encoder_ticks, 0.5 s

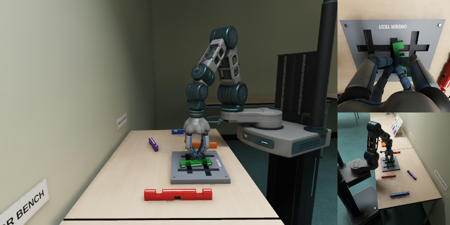R joints 33 -51 11 135 0 33 0, 463 -4 67, 1 0 -100, 95 31 1, 14, tips 0 -17 158, 15 0 158, 0 16 158, -16 0 158. Torso joints 525. Base. Camera 896 685 409, -40 -89 -20, -91 41 -3
2420,1470,2174,3586,2049,2427,2046,14,0,-17,158,15,0,158,0,16,158,-16,0,158,525,0,0,2048

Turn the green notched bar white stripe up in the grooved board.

2412,1466,2166,3535,2077,2434,1947,64,0,-42,158,41,0,157,0,42,157,-41,0,157,525,0,0,2048
